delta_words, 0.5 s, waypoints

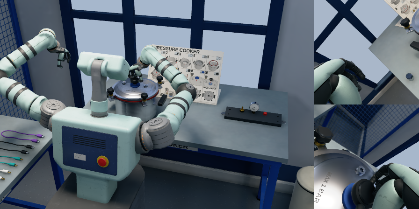R -123 879 1678, 2 100 -1, -76 2 65, 24, tips 13 14 90, 13 66 91, 6 36 59. L -475 782 1678, 0 100 -1, -29 -1 -96, 37, tips 13 -5 95, 13 -73 96, 6 -36 62. Base. Camera 1924, -1 52 85, 100 1 0

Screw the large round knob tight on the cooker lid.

R near 2 tipaway 1 cw 63 close 15t501508498i501492498m500500496 L right 0 tipaway 0 close 1t500501500i500499501m500500499 B500500500
